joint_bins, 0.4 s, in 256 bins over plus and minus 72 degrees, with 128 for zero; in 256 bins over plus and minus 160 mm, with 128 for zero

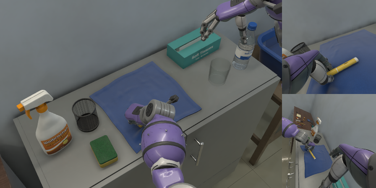R joints 76 87 10 121 -79 113 -147, 303 -369 329, 0 0 -100, 100 0 0, 96, tips 15 -12 123, 21 106 124, 4 106 125, -13 107 122. L joints 106 -8 -93 68 56 -58 65, 533 -236 17, -6 -15 -99, -92 40 0, 12, tips 15 -31 125, 24 -58 126, 6 -58 125, -10 -40 60. Torso joints 455. Camera 392 351 889, 15 -63 -76, -98 -21 -2

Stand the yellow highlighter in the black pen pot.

128 127 128 128 128 129 128 211 128 138 129 128 117 129 128 117 128 128 117 128 134 127 131 128 133 122 121 0 128 128 128 128 128 128 128 128 128 128 127 126 128
